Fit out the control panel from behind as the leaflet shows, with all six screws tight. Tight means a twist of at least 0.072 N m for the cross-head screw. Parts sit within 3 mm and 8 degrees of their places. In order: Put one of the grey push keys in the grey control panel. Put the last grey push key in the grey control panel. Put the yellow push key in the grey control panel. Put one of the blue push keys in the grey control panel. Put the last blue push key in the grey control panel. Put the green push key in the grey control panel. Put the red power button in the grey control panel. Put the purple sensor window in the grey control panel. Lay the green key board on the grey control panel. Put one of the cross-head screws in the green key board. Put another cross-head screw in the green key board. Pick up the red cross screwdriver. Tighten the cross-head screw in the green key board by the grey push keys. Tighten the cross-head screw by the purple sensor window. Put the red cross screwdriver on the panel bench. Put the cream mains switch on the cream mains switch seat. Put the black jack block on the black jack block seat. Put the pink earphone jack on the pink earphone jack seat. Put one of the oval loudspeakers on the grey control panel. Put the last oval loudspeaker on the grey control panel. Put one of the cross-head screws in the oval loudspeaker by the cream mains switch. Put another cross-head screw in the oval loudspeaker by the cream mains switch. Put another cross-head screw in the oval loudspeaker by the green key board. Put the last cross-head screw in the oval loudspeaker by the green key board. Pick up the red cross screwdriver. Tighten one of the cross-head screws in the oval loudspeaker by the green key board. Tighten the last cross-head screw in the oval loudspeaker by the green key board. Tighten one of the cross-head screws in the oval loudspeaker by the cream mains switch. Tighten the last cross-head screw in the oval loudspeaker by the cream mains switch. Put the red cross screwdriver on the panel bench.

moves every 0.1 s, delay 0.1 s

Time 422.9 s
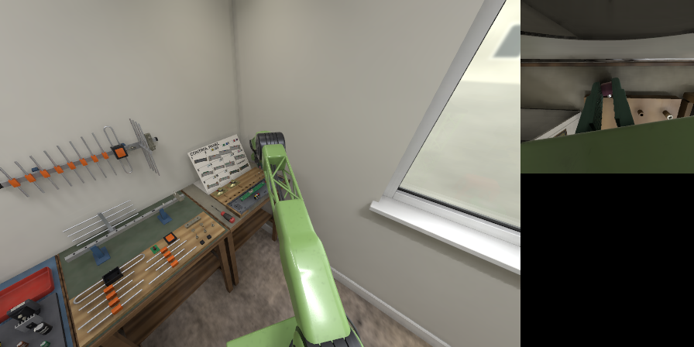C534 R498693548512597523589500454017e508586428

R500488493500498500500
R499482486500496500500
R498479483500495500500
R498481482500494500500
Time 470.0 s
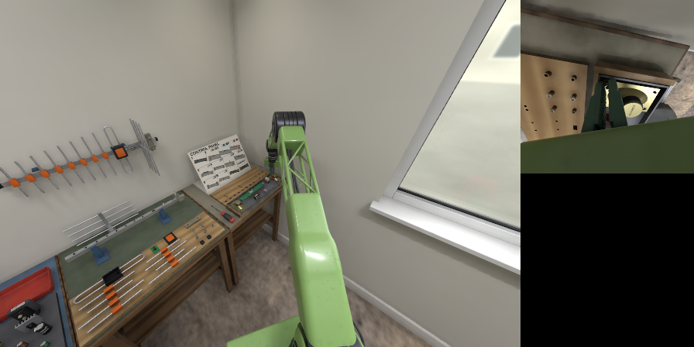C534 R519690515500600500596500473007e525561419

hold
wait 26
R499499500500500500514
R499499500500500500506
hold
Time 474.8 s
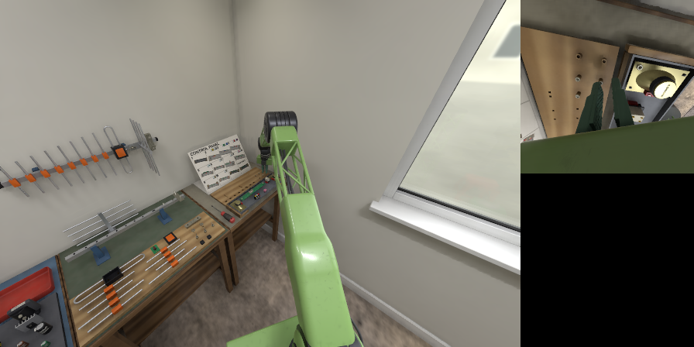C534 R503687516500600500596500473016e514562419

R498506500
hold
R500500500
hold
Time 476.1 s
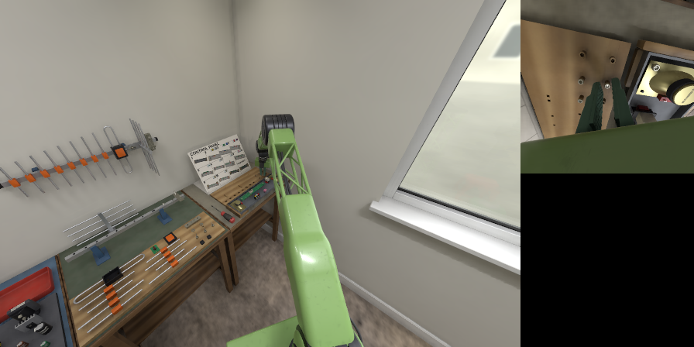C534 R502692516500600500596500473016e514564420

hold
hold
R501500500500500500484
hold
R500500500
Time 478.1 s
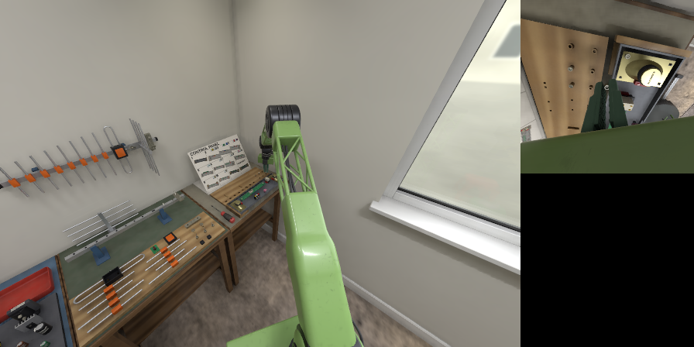C534 R509681510500600501596500473008e518554415

R535499472
R533501472
R528504477
R521508483
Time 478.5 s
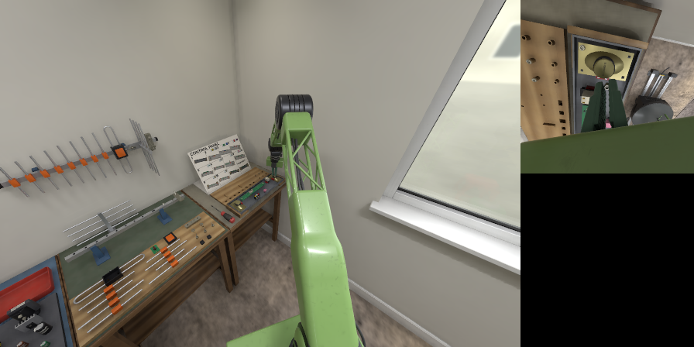C534 R525681497500600501596500473008e528543409

R511510491
R504509496
R501509499
R501508500
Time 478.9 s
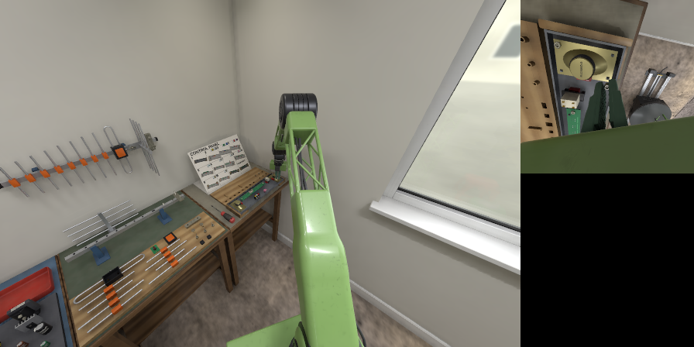C534 R528685494500600500596500473008e530543409

R501507500
R501507499
R501505499
hold
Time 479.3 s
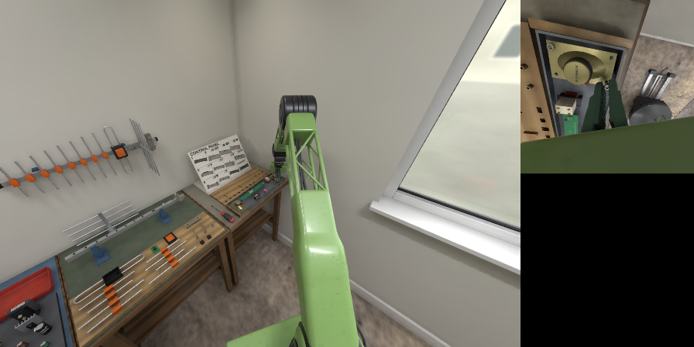C534 R528688494500600500596500473008e530545410

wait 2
R499500500
R499501500
R499501500
R499501500
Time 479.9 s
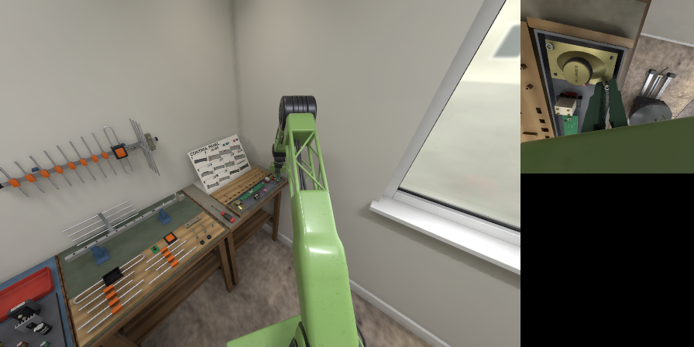C534 R528688494500600500596500473008e530545410

R499502500
hold
R500502499
R500501499
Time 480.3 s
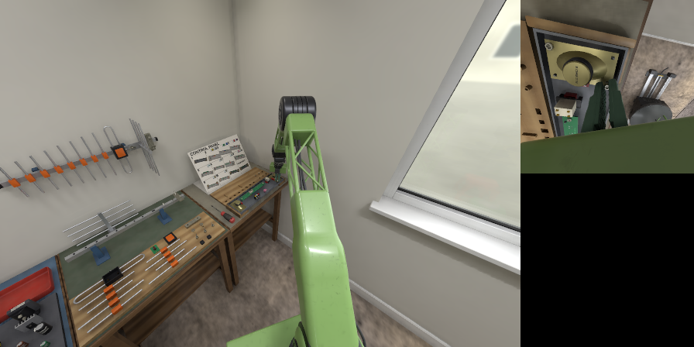C534 R528689494500600500596500473008e530545411

R500501500
R500501500
R500502500
hold
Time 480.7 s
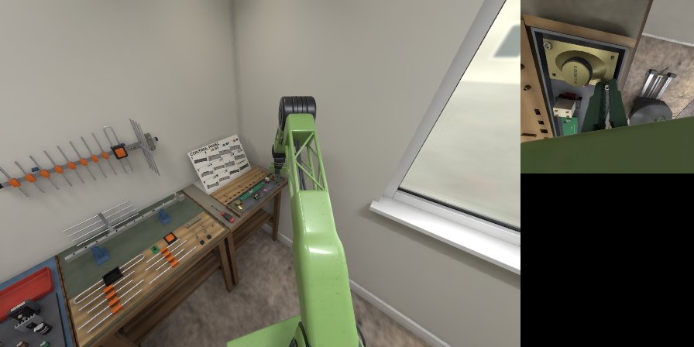C534 R528690494500600500596500473008e530546411

R500501500
R500500500
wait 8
R501500500
R501501500
hold
R499501500
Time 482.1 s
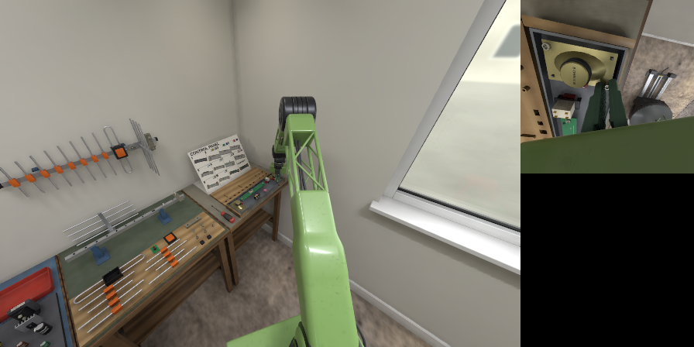C534 R528690494500600500596500473008e530546411

hold
R500501500
hold
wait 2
R500500500500500500514
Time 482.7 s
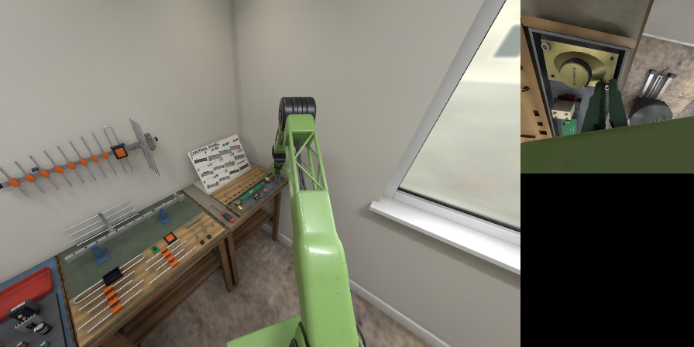C534 R528690494500600500596500473008e530546411

R500499500500500500506
hold
hold
hold
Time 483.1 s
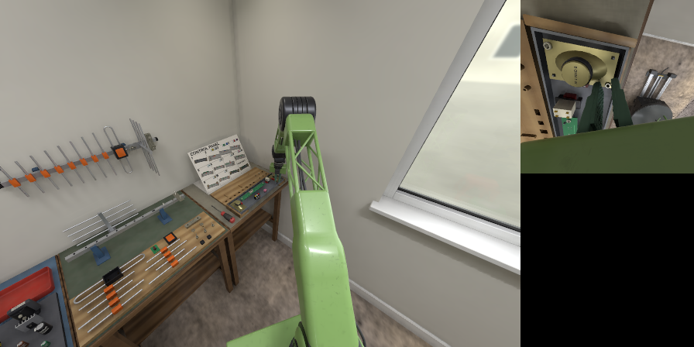C534 R528690494500600500596500473013e530546411

hold
R500497500
R499494500
R500491500500500500505
R500490500
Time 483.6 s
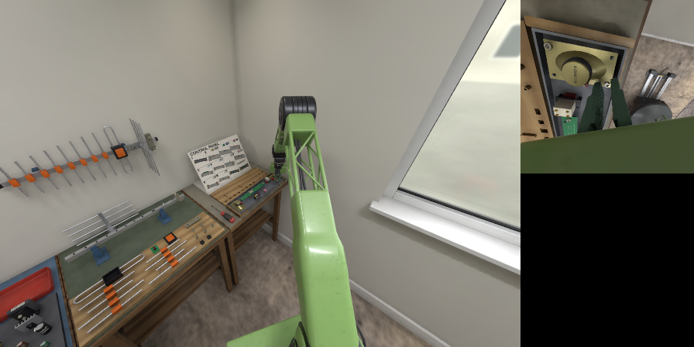C534 R528688494500600500596500473014e530545410

R500493500
R500497500500500500497
hold
hold
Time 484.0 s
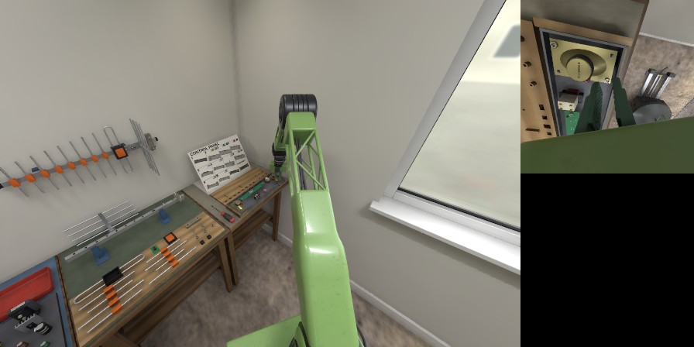C534 R528686494500600500596500473016e530543409

hold
hold
R499492501
R495484504
R482487514
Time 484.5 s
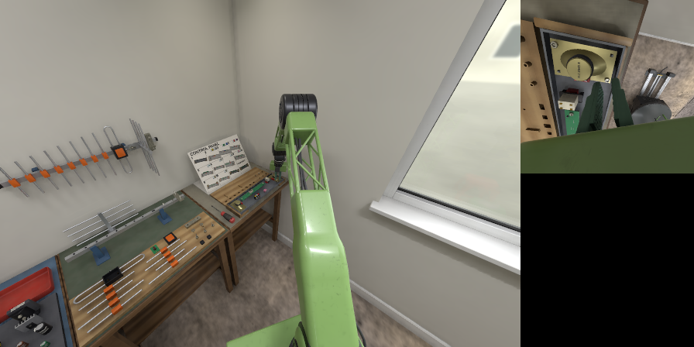C534 R528683494500600500596500473016e529542408

R470496526
R464501531
R463498531
R463499531
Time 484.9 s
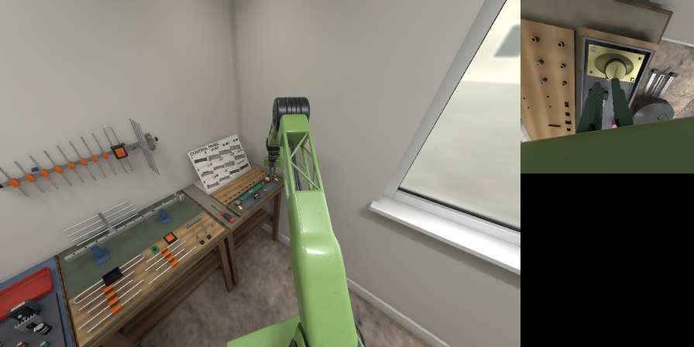C534 R515681505500600500596500473016e520550413

R465502529
R472507523
R479512518
R483515515
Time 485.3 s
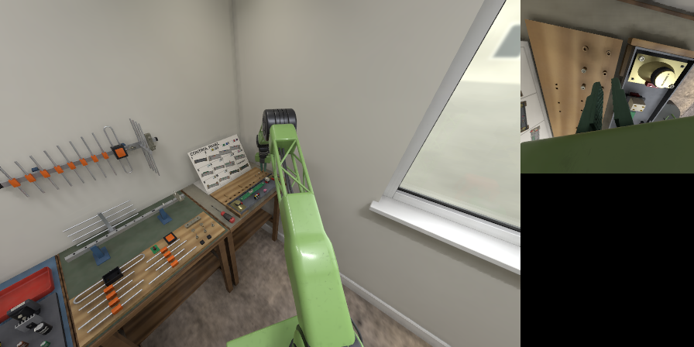C534 R501682517501600500596499473016e513562419

R484515513
R488513509
R494511505
R498507502
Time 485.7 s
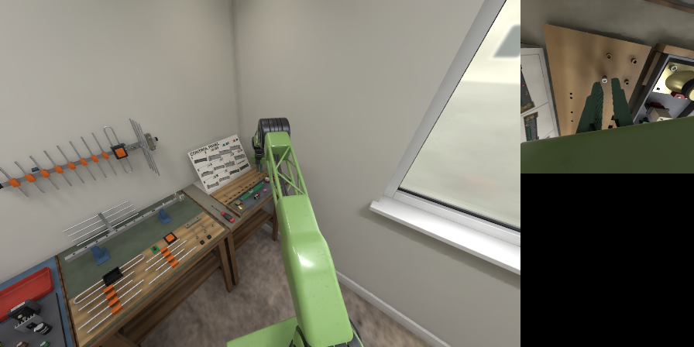C534 R495689522500600500596499473016e510570422

hold
hold
hold
R501501500
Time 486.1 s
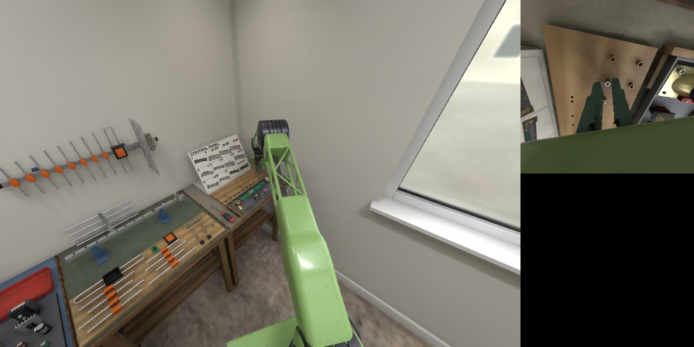C534 R494690522500600500596500473016e509570422

R501503500
R501504500
R500503500
R500503500
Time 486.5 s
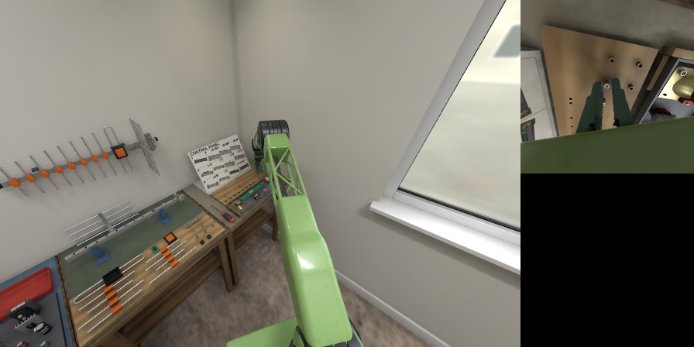C534 R495691522500600500596500473016e510571423

R500503501
hold
R500500500
hold
hold
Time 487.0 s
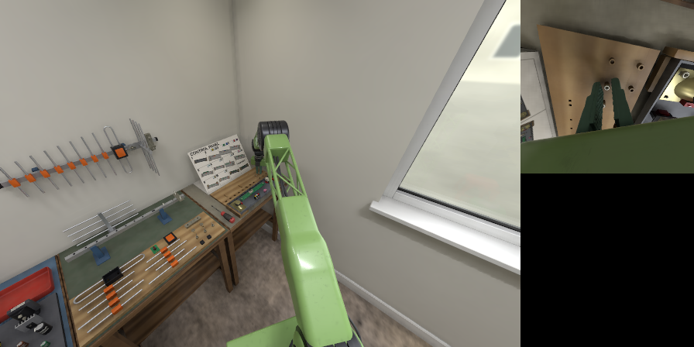C534 R495692522500600500596500473016e510572423

R500500500500500500484
hold
hold
hold
hold
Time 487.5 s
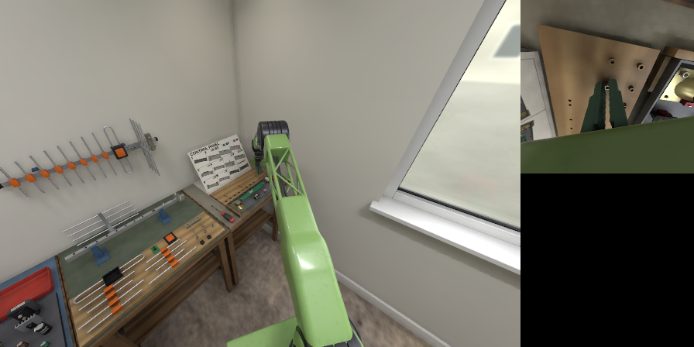C534 R495692522500600500596500473008e510572423

hold
hold
hold
R500497500
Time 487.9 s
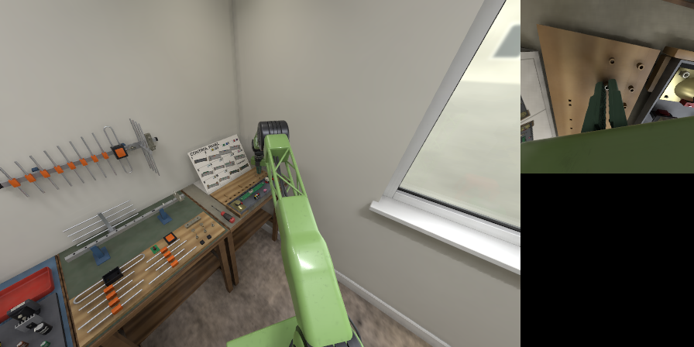C534 R495692522500600500596500473007e510572423

R500494500
R500492500
R499492498
R495487489
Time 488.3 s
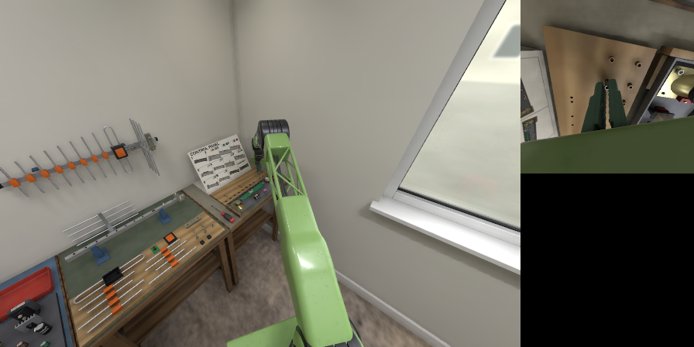C534 R495689522500600500596500473007e510570422

R490483478
R486486467
R483495461
R482498458
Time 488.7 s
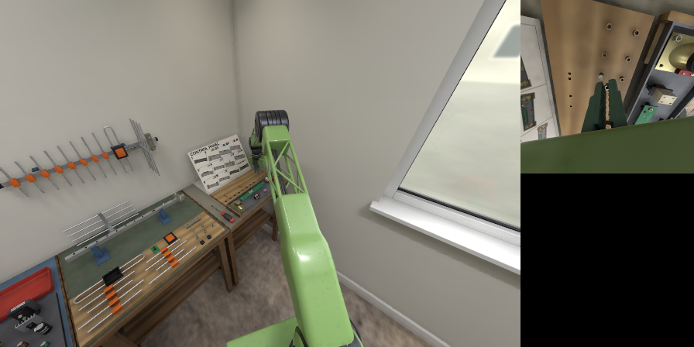C534 R489684509500600501596500473007e506556414

R481498458
R482498458
R481499457
R481498457
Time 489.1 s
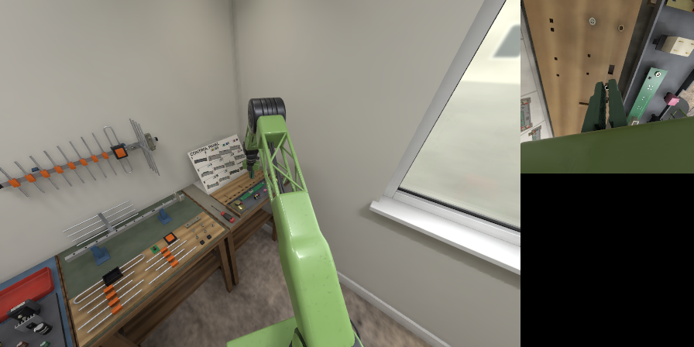C534 R481683492500600501596500473007e501546408

R481498458
R481498458
R481498458
R481498459
